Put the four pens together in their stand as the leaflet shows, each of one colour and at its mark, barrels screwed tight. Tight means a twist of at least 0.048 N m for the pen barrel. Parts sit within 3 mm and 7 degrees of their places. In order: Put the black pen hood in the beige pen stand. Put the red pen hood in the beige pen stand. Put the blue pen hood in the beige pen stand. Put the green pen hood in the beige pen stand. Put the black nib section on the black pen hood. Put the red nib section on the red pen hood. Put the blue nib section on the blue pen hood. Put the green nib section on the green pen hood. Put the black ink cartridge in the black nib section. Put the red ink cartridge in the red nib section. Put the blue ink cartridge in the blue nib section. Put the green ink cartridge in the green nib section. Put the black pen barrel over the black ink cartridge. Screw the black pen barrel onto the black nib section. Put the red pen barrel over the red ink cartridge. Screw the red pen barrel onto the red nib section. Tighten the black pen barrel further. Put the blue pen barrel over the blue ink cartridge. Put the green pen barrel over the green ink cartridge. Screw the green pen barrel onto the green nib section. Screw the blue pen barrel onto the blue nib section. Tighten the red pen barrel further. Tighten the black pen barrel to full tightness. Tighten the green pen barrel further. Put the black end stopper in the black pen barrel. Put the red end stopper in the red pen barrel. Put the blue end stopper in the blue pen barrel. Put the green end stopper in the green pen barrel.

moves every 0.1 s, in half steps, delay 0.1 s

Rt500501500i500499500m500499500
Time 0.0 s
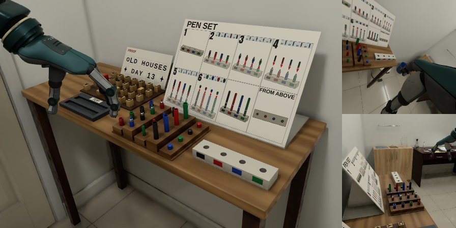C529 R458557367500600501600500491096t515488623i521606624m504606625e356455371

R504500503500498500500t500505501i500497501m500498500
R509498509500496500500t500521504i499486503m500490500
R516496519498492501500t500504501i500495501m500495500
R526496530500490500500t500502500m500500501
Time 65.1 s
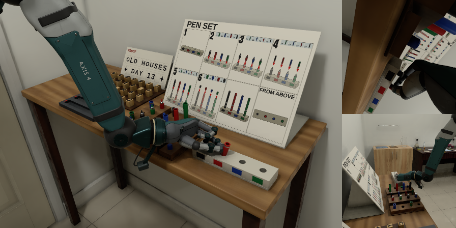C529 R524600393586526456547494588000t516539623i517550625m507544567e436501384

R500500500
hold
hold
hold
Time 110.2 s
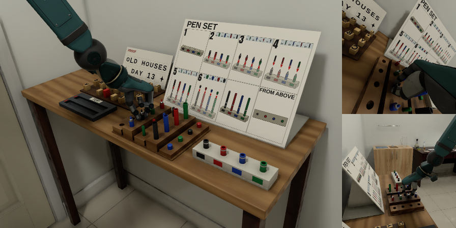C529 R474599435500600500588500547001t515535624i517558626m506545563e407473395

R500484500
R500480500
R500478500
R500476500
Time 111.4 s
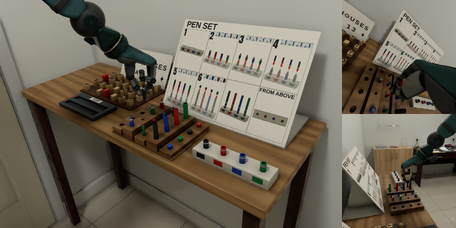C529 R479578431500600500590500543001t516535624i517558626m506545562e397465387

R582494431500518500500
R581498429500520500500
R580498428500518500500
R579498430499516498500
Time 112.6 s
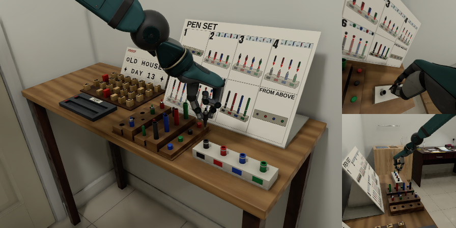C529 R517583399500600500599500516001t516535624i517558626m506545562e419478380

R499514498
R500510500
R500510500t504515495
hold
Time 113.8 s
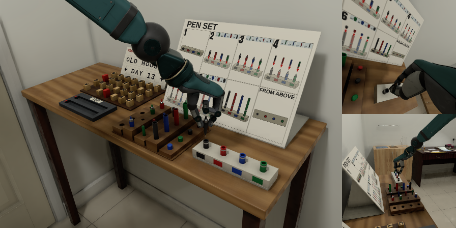C529 R517587399500600500599500516001t518535624i517558626m506545562e421480380

R502510499
R501512497
R499512498
R499512498
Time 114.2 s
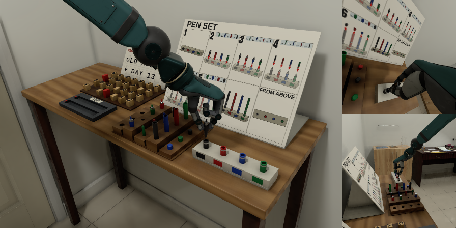C529 R517590399500600500599500516001t518535624i517558626m506545562e422481380

R500512500
R500512500
R501510502
R501512502
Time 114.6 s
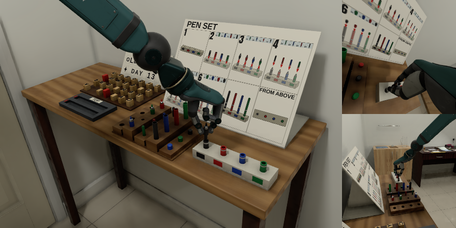C529 R517592399500600500599500516001t518535624i517558626m506545562e423482380

R500512500
R499510498
R500508500
R500510500
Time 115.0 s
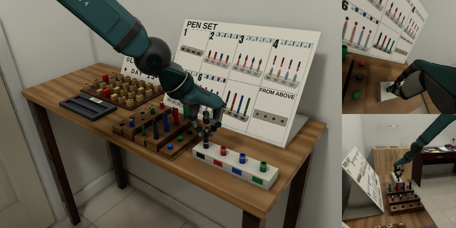C529 R517594399500600500599500516001t518535624i517558626m506545562e424483381

R501510502
R500508500
R500506500
R500506500
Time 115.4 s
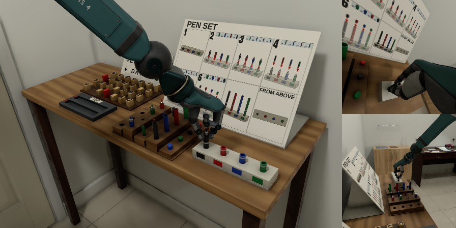C529 R517596399500600500599500516001t518535624i517558626m506545562e425484381

R500508500
R500508500
R500508500
R500500500
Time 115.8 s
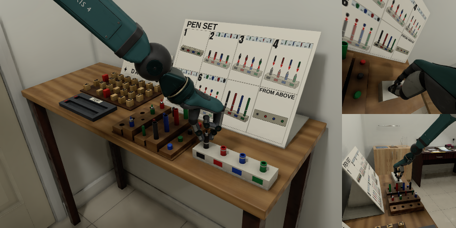C529 R517597399500600500599500516001t518535624i517557626m506545562e425484381

hold
hold
Rt500514495
hold
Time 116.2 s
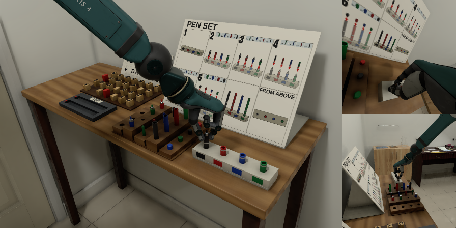C529 R517597399500600500599500516001t518535624i517558626m506545562e425484381

hold
R500500500
R500498500
R498496501
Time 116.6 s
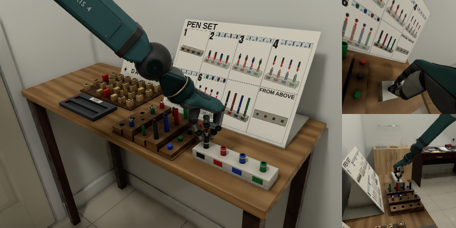C529 R517597399500600500599500516001t517535624i517558626m506545562e425484381

hold
hold
hold
hold
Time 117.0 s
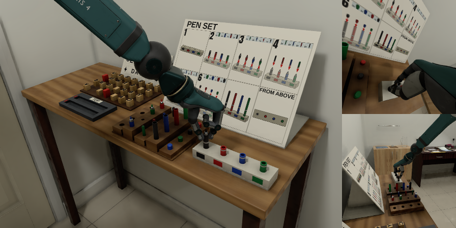C529 R517596399500600500599500516001t517535624i517558626m506545562e425484381

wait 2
R500496500
hold
R500494500
R500494500
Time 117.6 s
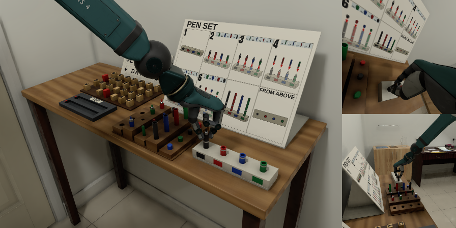C529 R517596399500600500599500516001t517535624i517558626m506545562e425484381

hold
hold
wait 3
R500502500
R500506500
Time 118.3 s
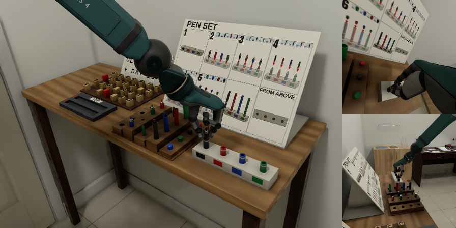C529 R517595399500600500599500516001t517535624i517558626m506545562e424483381

R500508500
R500508500t500511497i501489496
Rt500504499i500496499
Rt500499500i500501500
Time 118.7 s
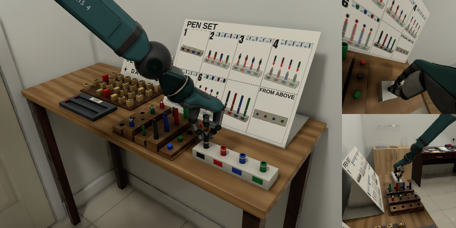C529 R517596399500600500599500516001t517535624i517558626m506545562e425484381

Rt500497500i500503500
Rt500495500i500505500
Rt499491499i499509499m500499505
Rt499494500i499507500m500499504
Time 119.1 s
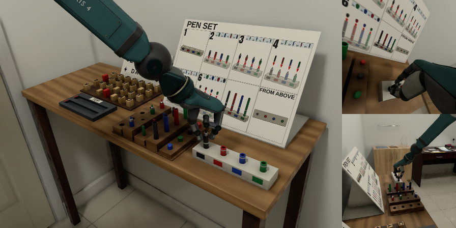C529 R517597399500600500599500516008t517531624i517562626m506545563e425484381

Rt499497500i499504500m500500506
Ri499501500m500500506
Rm500500506
Rm500499504
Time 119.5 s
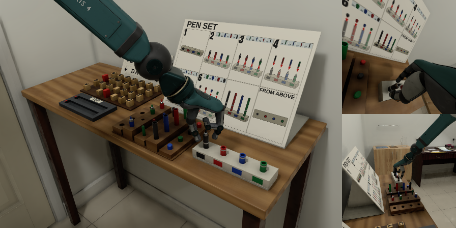C529 R517597399500600500599500516015t516526624i516568626m506544570e425484381

Rm500500502
Rm500500502
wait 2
R500492500t500499500
R500484500
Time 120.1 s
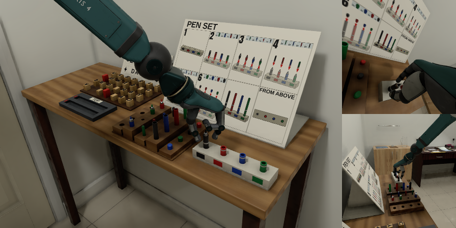C529 R517597399500600500599500516015t516526624i516568626m506543574e425484381

R499480498
R499480498
R500472500
R497464504
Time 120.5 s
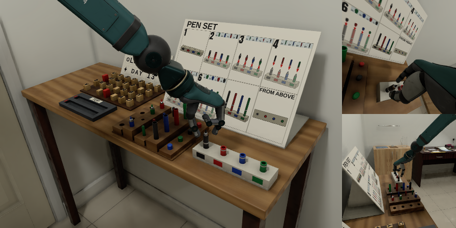C529 R517592399500600500599500516016t515525624i516568626m506543574e423482380

R492458515500498500500
R483458533500494500500
R472474556500490500500
R462490572500486500500
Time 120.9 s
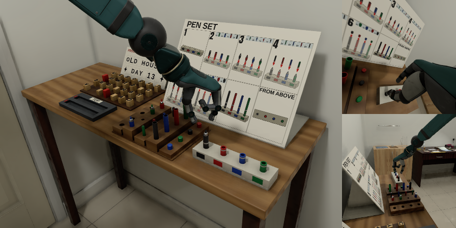C529 R515584403500600500598500519016t515525624i516568626m506543574e419478381

R455498586500482500500
R450500593500480500500
R449500596500480500500
R446500595501480502500
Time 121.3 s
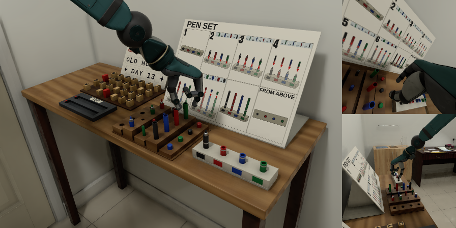C529 R505584421501600500595499531016t515525624i516568626m506543574e414475387

R446502595501480502500
R447500592501480502500
R452498588500482500500
R458502578500484500500
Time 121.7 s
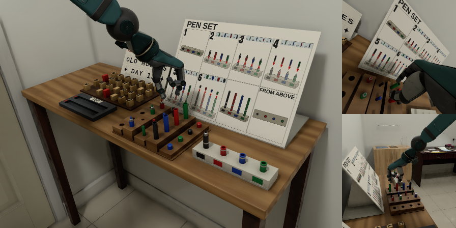C529 R493584441500600499589500546016t515525624i516568626m506543574e409474395

R466516563500488500500
R475530545501492502500
R486536527
R493534512500498500500
